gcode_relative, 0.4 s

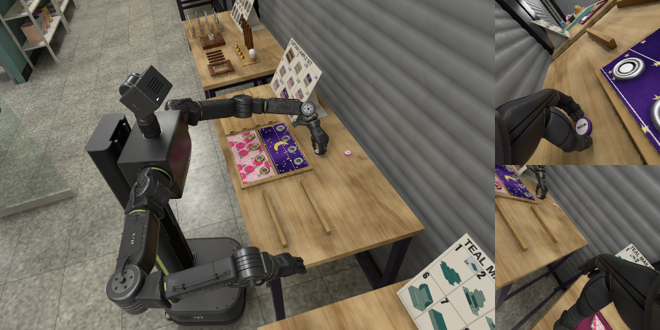R 469 -421 198, 0 0 -100, 82 57 0, 81, tips 13 -10 103, 18 89 104, 3 89 105, -11 90 102, -24 88 86. L 646 287 -2, 1 -2 -100, -51 86 -2, 31, tips 12 -14 105, 20 -58 105, 5 -58 105, -8 -34 56, -18 -32 50. Base. Camera 499 -860 1065, -12 71 -70, 99 4 -13

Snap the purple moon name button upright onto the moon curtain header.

T1 G91 G1 X0.3 Y0.2 Z-0.1
T2 G91 G1 X0.0 Y0.0 Z0.0 A0.0 B0.0 C0.0 S13.6
T2 M100 (thumb) 0.0 -3.9 0.1
T2 M100 (index) 0.0 4.1 0.0
T2 M100 (middle) 0.0 2.7 -0.8
T2 M100 (ring) 0.0 0.0 -3.5
T2 M100 (little) -0.3 -0.5 -3.1
